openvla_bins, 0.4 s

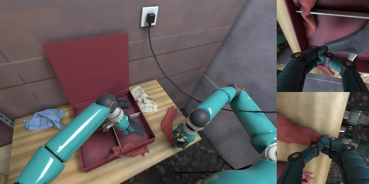R 198 256 689, -15 67 73, 58 66 -48, 0, tips 0 -5 146, 12 4 148, -12 2 146. L -42 182 645, 30 60 75, -43 -62 66, 0, tips 0 -3 141, 12 3 143, -12 1 143. Base. Camera 1447, 8 -65 -75

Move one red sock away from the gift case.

128 136 131 128 128 128 1 128 128 128 128 128 128 128 128 128 128 128 128 128 128 128 0 128 128 128 128 128 128 128 128 128 128 128 128
